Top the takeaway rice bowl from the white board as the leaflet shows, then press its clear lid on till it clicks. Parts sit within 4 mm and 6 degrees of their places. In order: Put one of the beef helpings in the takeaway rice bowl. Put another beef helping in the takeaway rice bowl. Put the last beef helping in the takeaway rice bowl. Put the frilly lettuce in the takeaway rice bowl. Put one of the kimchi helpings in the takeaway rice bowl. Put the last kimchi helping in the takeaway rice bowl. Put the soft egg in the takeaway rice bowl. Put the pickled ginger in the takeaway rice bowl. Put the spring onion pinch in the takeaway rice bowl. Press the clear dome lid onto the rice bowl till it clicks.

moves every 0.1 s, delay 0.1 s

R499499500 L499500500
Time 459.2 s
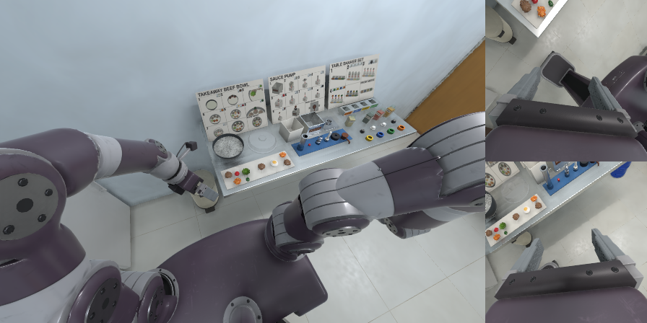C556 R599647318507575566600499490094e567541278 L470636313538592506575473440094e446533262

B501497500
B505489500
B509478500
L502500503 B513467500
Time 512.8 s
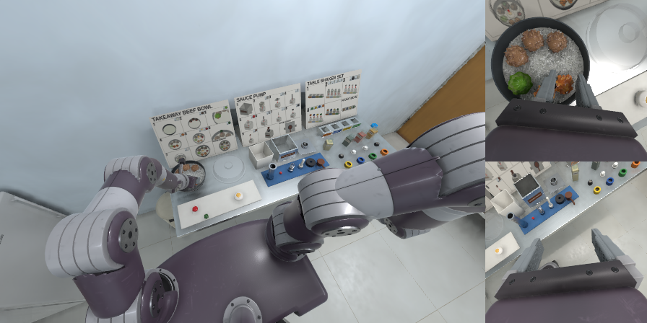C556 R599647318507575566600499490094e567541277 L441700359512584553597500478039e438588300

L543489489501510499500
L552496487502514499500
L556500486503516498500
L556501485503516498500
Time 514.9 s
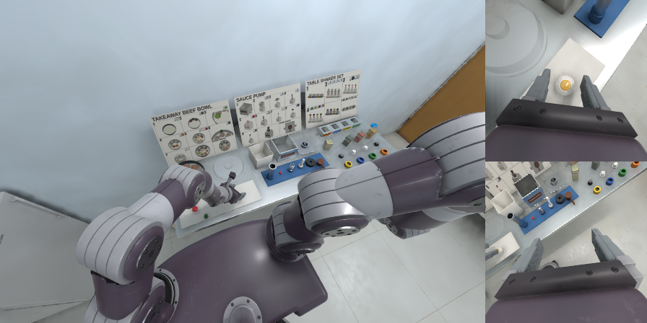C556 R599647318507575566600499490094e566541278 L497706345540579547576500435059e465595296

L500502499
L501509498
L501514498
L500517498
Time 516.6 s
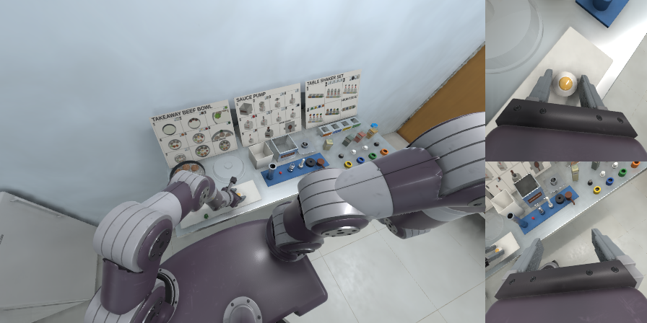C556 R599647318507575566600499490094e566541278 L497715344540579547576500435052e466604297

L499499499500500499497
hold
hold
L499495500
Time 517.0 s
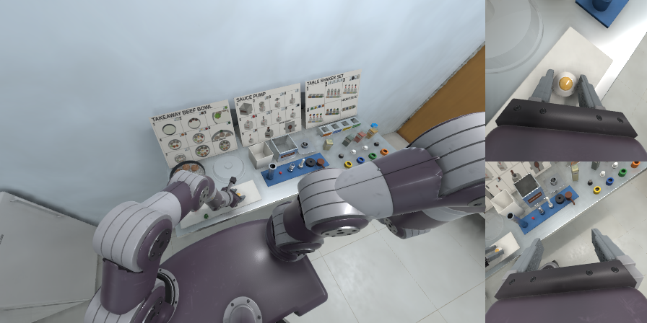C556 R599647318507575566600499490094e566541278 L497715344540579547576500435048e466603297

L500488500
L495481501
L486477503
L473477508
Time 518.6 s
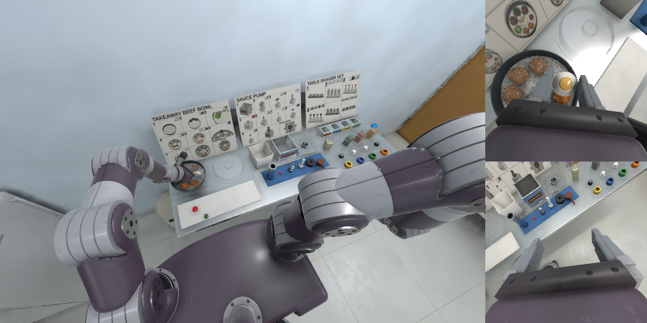C556 R599647318507575566600499490094e567541277 L439695366540579546576500435048e424590307

L476505508
L485506504
L493506501
L499505499
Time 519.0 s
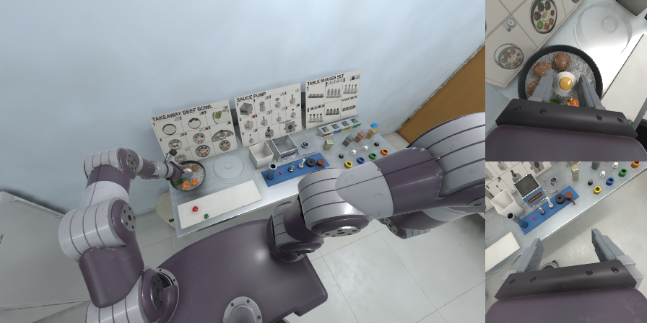C556 R599647318507575566600499490094e567541277 L430697369540579546576500435048e420593307

L501504499
L500502499
L500501499
hold
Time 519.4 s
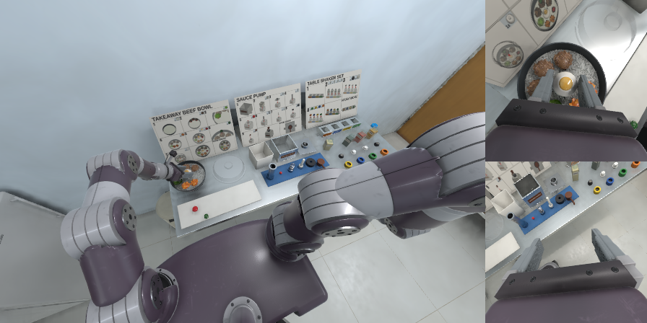C556 R599647318507575566600499490094e567541277 L430700369540579547576500435048e420595308

hold
hold
L499506499
L499513498
L500514498
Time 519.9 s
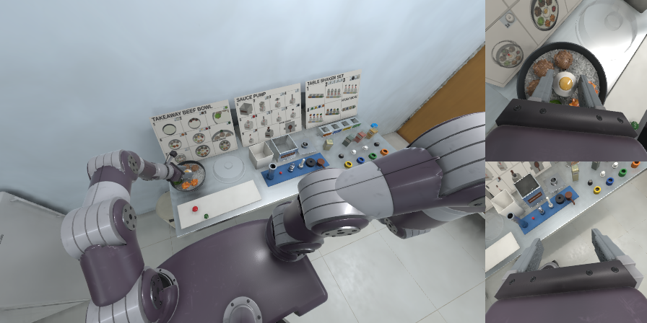C556 R599647318507575566600499490094e567541278 L430701369540579547576500435048e420596308

L500509499
L500505499
hold
hold
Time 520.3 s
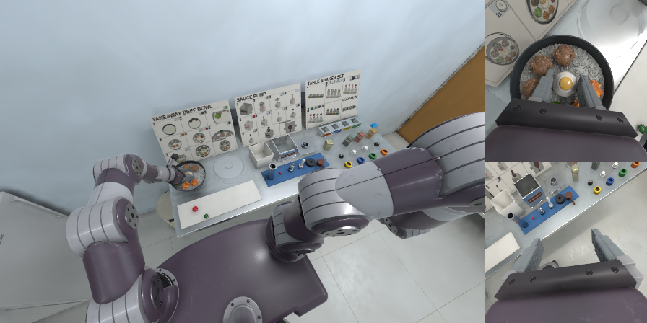C556 R599647318507575566600499490094e567541277 L430706369540579547576500435048e420601308

hold
L500499499500500500504
hold
L499498499
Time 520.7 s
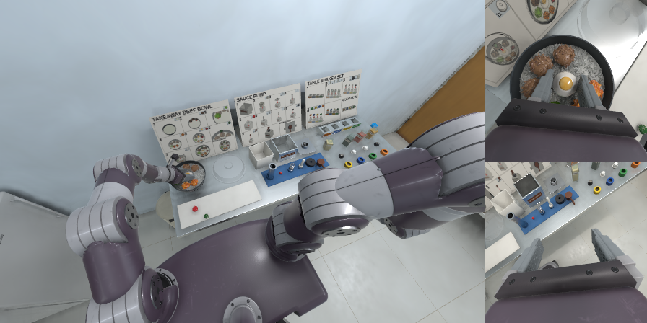C556 R599647318507575566600499490094e567541277 L430706369540579547576500435052e420600308

L499491499
L499484497
L502480490
L505480480
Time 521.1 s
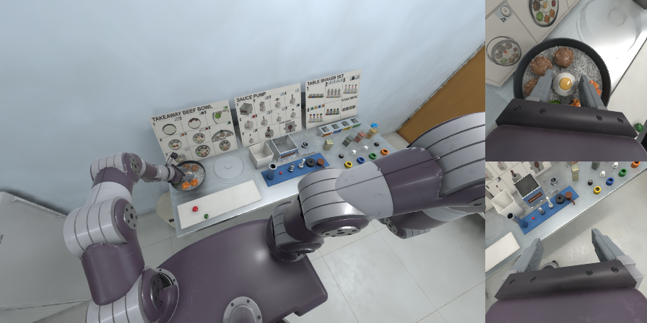C556 R599647318507575566600499490094e567541277 L430701368539579547576500435052e420595307

L509486468500500499500
L512493459
L514498455501500499500
L515500454
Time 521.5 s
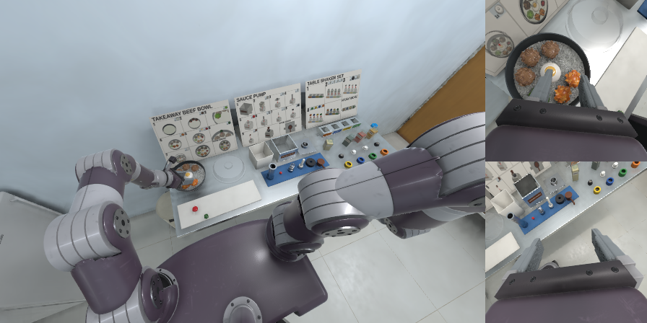C556 R599647318507575566600499490094e567541278 L434696354540579548577500436052e421587300

L514503455500500499500
L513507456
L511513461
L508516467500500499500
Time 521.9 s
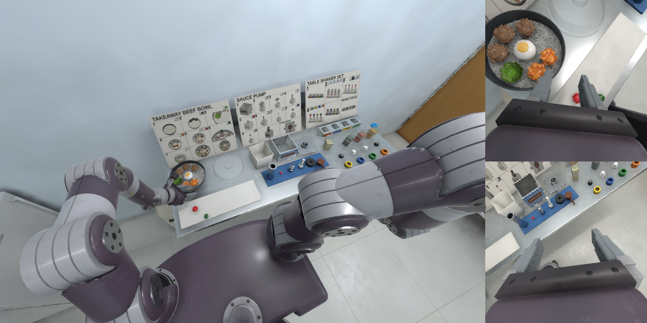C556 R599647318507575566600499490094e567541278 L440698338540578549577500436052e423585294

L505517478
L503516488
L501513494
L500508497
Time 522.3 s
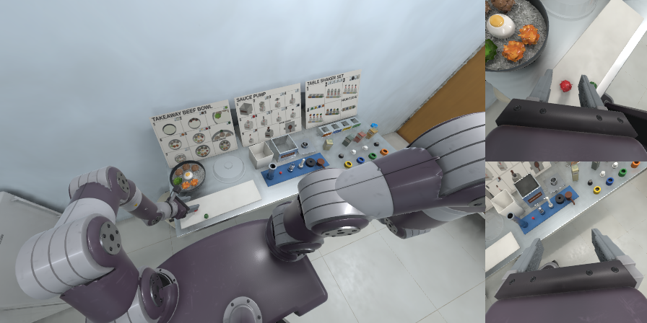C556 R599647318507575566600499490094e567541278 L443706328540578549577500436052e422593292

L500505499
L500503500
L499501500
hold
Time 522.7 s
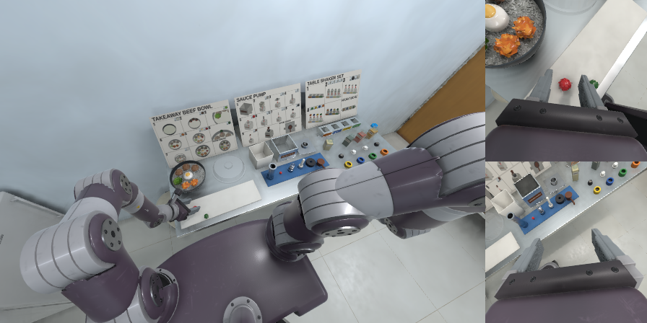C556 R599647318507575566600499490094e567541278 L443708327540578548577500436052e422594293

hold
hold
L500505499500500500489
L501511499
L501514498
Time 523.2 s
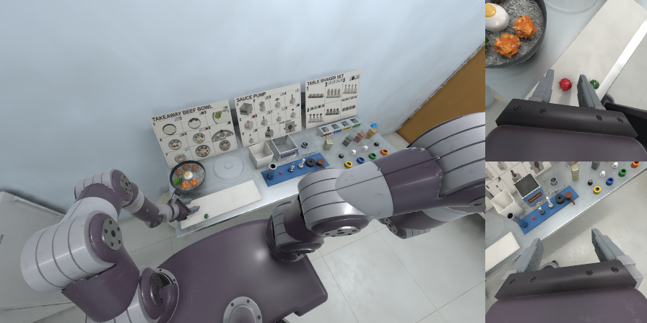C556 R599647318507575566600499490094e567541278 L443709327540578548577500436040e422595293

L500513499
L500510500
L500506499
L500503499
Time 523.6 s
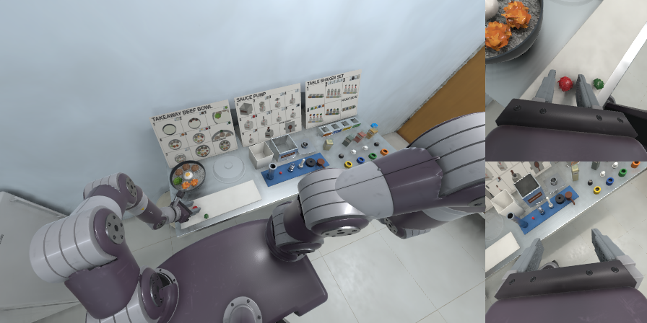C556 R599647318507575566600499490094e567541278 L443714327541578548577500436041e422601294

hold
hold
hold
L499499499500500500497
L499499499500500500496
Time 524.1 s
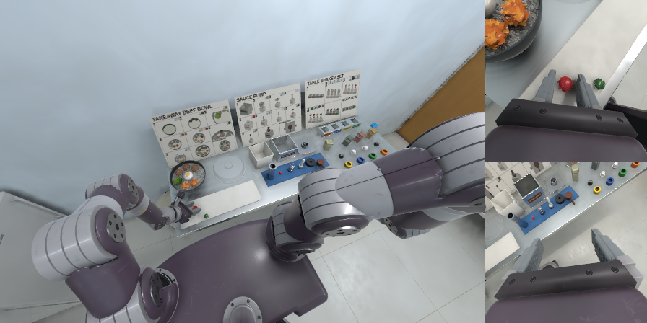C556 R599647318507575566600499490094e567541278 L443715327540578548577500436041e422602294

hold
L500500500500500500497
hold
L499499500500500500497
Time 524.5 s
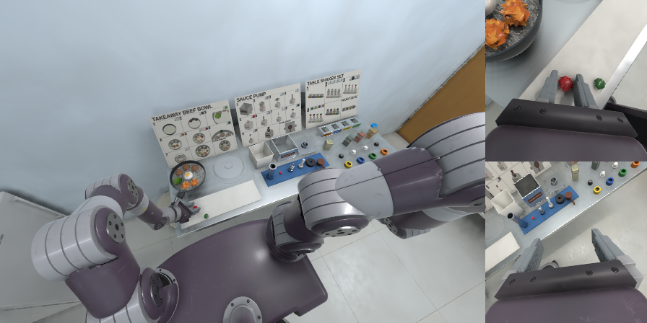C556 R599647318507575566600499490094e567541278 L443715327540578548577500436034e422601294

L499499499
L500500499500500500497
hold
hold
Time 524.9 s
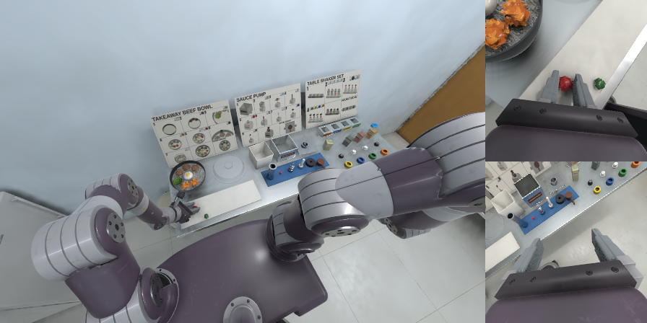C556 R599647318507575566600499490094e567541278 L443715327540578548577500436030e422601294

L500495500
L500488500
L500479503500501500500
L500472508500502500500
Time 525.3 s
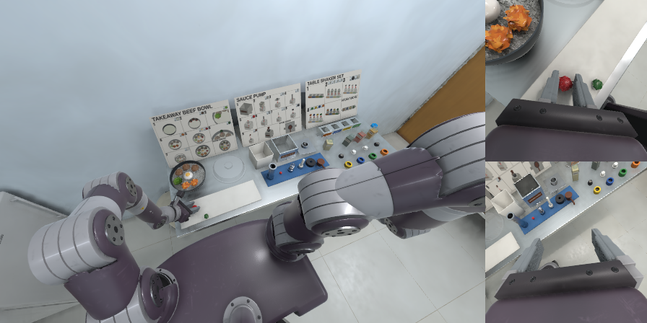C556 R599647318507575566600499490094e567541278 L443712327540578548577500436030e422599293

L500469517500505500500
L501469527500508500500
L501473536500510499500
L501481543500511499500
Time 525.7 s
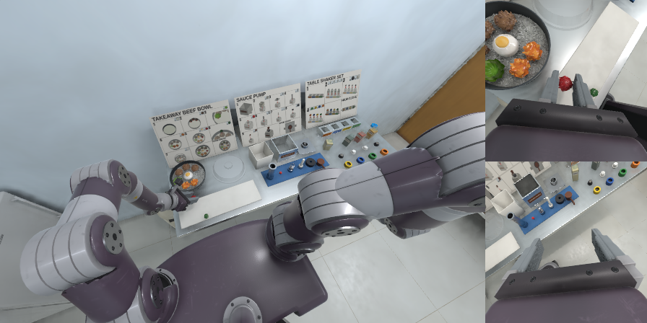C556 R599647318507575566600499490094e567541278 L444697339545578544570500428030e424586297

L500490546500512499500
L499495546501511500500
L499498543501510500500
L502499539501509500500
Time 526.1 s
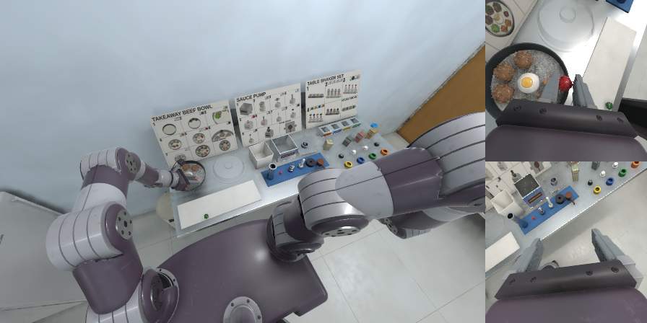C556 R599647318507575566600499490094e567541277 L444695358552578535557500418030e424589306

L502501532501506500500
L501504523
L499507514
L499507505
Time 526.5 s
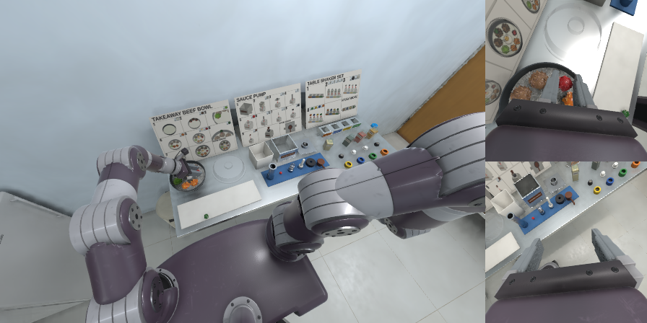C556 R599647318507575566600499490094e567541277 L445697368554578532552500414030e425595310

L499506500
L499505499
L499503499
hold
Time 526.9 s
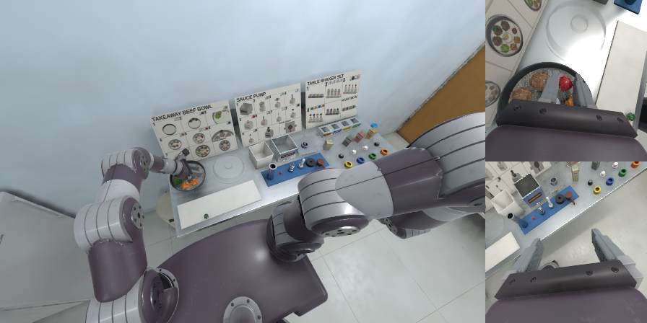C556 R599647318507575566600499490094e567541277 L445700369554578533552500415030e425599311

L499499499
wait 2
L500507499
L500514499
L499514499
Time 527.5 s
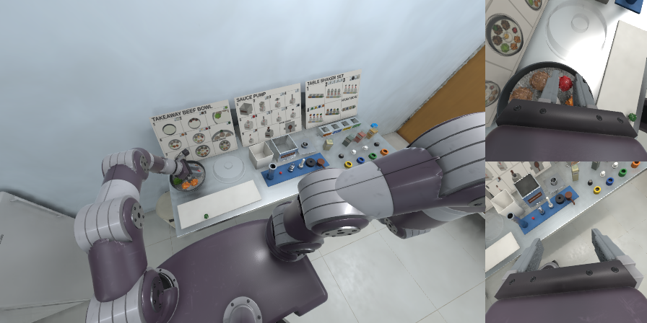C556 R599647318507575566600499490094e567541278 L445702370554578533552500415030e424602312

L499510499
hold
L500501499500500500500
hold
